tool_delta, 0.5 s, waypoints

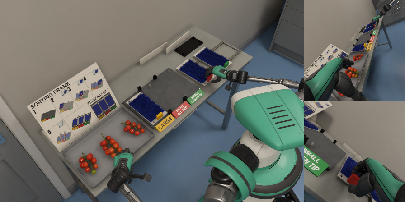R 289 1289 1208, -37 86 34, -67 -50 54, 31, tips 15 23 124, 21 69 126, 4 69 125, -13 70 121, -28 72 109. L -147 1123 551, 0 98 17, -2 17 -98, 96, tips 15 12 123, 21 -106 124, 4 -106 125, -13 -107 122, -28 -104 102. Base. Camera 2189, -4 78 63, 100 5 0

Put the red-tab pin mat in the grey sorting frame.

R501500499500500500475t501518497i500485498m501490498r501488499l500486500 L500500500 B500500500
